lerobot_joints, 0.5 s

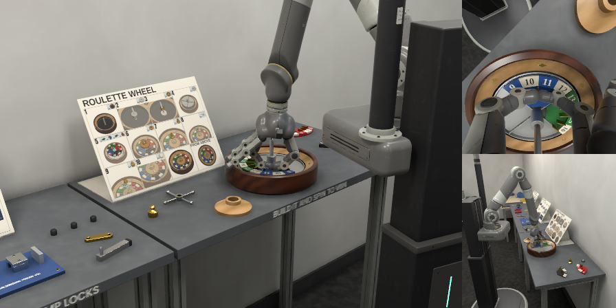R joints -21 32 5 136 -8 12 -37, 392 172 54, 2 5 -100, 43 90 5, 0, tips 0 -12 158, 30 126 155, 0 7 160, -30 126 156. Torso joints 872. Base. Camera -1041 952 701, 85 -39 -35, -41 -91 0
{"j1.pos": -20.9, "j2.pos": 32.0, "j3.pos": 5.4, "j4.pos": 135.6, "j5.pos": -8.3, "j6.pos": 11.8, "j7.pos": -37.0, "grip.pos": 0, "thumb_x.pos": 0.0, "thumb_y.pos": -11.7, "thumb_z.pos": 157.6, "index_x.pos": 30.3, "index_y.pos": 126.4, "index_z.pos": 155.4, "middle_x.pos": 0.0, "middle_y.pos": 7.2, "middle_z.pos": 160.1, "ring_x.pos": -30.3, "ring_y.pos": 125.5, "ring_z.pos": 156.2, "t1.pos": 872.0, "forward.pos": 0.0, "left.pos": 0.0, "turn_left.pos": 0.0}

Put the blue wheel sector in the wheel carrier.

{"j1.pos": -20.8, "j2.pos": 32.0, "j3.pos": 5.4, "j4.pos": 135.7, "j5.pos": -8.3, "j6.pos": 11.7, "j7.pos": -37.1, "grip.pos": 9, "thumb_x.pos": 0.0, "thumb_y.pos": -19.7, "thumb_z.pos": 157.9, "index_x.pos": 30.3, "index_y.pos": 124.8, "index_z.pos": 157.0, "middle_x.pos": 0.0, "middle_y.pos": 17.0, "middle_z.pos": 160.5, "ring_x.pos": -30.3, "ring_y.pos": 124.4, "ring_z.pos": 156.4, "t1.pos": 872.0, "forward.pos": 0.1, "left.pos": 0.0, "turn_left.pos": 0.0}
